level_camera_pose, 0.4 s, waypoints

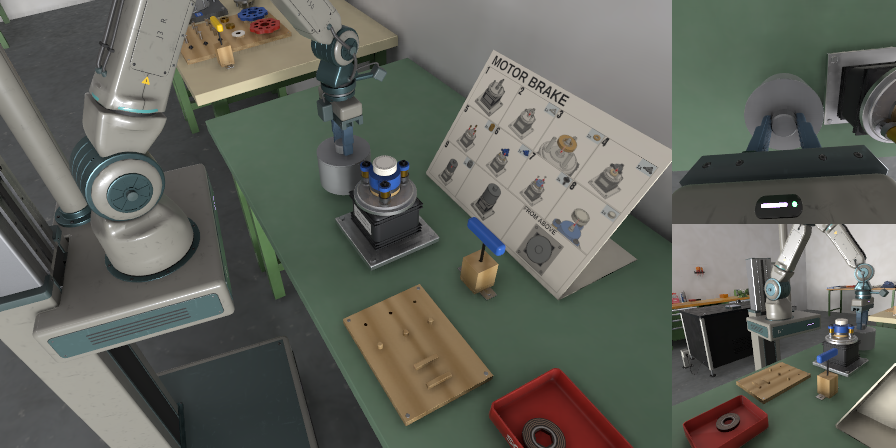R -34 615 877, 0 100 0, 43 0 -90, 35. Base. Camera 737, -6 70 72, 100 8 0
R492654469500600500543500410035 B500500500

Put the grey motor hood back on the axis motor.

R496621461500600500544500410025
